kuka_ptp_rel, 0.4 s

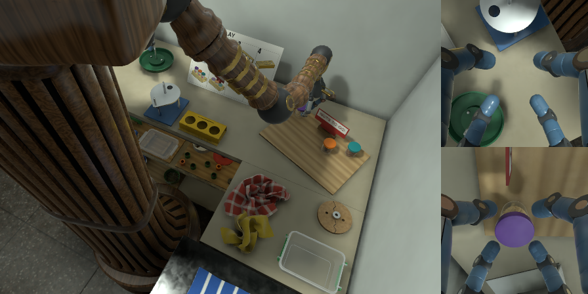R joints -94 -39 104 70 38 -83 -119, 514 -688 69, -1 0 -100, -17 99 1, 67, tips 0 -43 179, 43 0 178, 0 43 179, -44 0 179. L joints -65 55 97 100 -50 -116 -36, 537 66 239, -30 -31 -90, -95 3 31, 72, tips 0 46 179, 46 0 179, 0 -45 179, -46 0 178. Torso joints 644. Base. Camera -476 -468 1099, 55 9 -83, 19 -98 3

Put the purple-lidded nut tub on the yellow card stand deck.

R: PTP_REL {A1 0.05, A2 0.03, A3 -0.04, A4 0.08, A5 -0.02, A6 -0.02, A7 0.03}
R: GRIP(55.1)
R: SET_thumb({thumb_x 0.0, thumb_y 8.2, thumb_z 0.3})
R: SET_index({index_x -7.4, index_y 0.0, index_z -0.1})
R: SET_middle({middle_x 0.0, middle_y -8.4, middle_z -0.1})
R: SET_ring({ring_x 8.3, ring_y -0.1, ring_z 0.2})
L: GRIP(71.9)
